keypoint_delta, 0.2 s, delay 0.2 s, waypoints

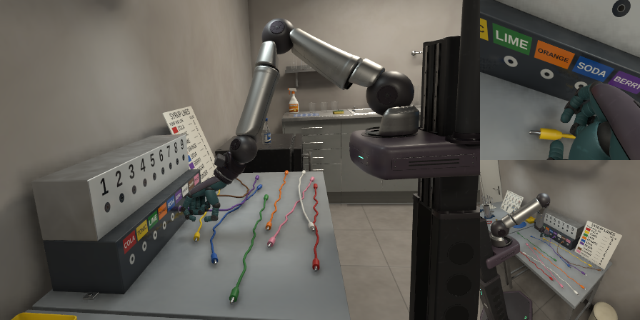R -135 371 922, -10 96 -28, -95 -1 31, 14, tips 18 27 106, 17 67 107, 6 43 74, -10 40 66, -21 39 59. Base. Camera 416, -1 21 98, 100 7 0

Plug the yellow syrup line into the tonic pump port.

R490523502526502508514502492t499499500i500500500m500500500r500501500l500500500 B500500500
